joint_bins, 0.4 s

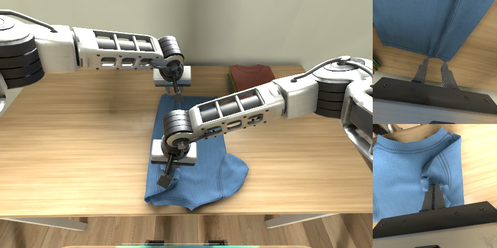R joints 73 11 -109 104 -113 66 -81, 306 45 829, 0 14 -99, 0 99 14, 3. L joints 85 12 -108 72 -111 61 -110, 573 42 892, 38 0 -93, 0 100 0, 31. Torso joints 461. Base. Head 0 54. Camera 113 0 1324, 58 0 -81, 0 -100 0

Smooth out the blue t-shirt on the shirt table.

135 132 133 135 135 132 127 0 128 128 128 128 128 128 128 72 128 128 128 128 128 128
